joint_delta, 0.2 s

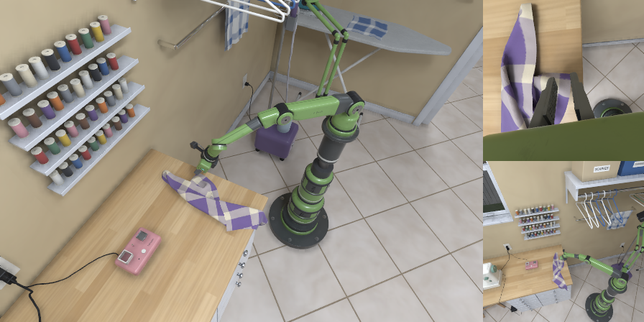R joints 1 81 35 -34 51 -147, 668 -64 795, 36 -25 -90, -57 -82 0, 24. Camera 816 718 1866, -26 -56 -78, -94 35 6

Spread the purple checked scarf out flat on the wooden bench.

R499524485499489510500
